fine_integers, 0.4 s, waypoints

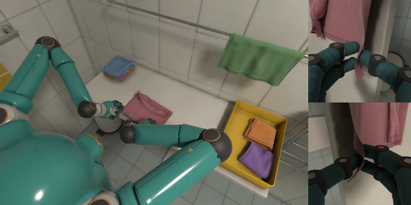R 420 -75 910, 62 7 -78, 78 4 62, 0, tips 0 -5 143, 12 6 145, -12 7 145. L 408 126 911, 63 2 -78, -77 -5 -63, 0, tips 0 7 144, 12 -8 146, -12 -8 146. Base. Camera 94 -349 1667, 48 37 -79, 58 -81 -2
41992,-7509,90971,17903,19122,6984,0,0,-491,14258,1151,629,14491,-1152,660,14515,40761,12633,91083,-18751,17781,-6506,0,0,747,14386,1152,-811,14580,-1152,-817,14557,0,0,0

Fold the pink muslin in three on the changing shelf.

45106,-7302,95273,18668,20260,6373,0,0,259,13892,1152,-107,14181,-1151,-103,14214,43888,12838,95359,-19554,18880,-5972,0,0,-369,13858,1152,159,14175,-1152,56,14207,0,3,-1
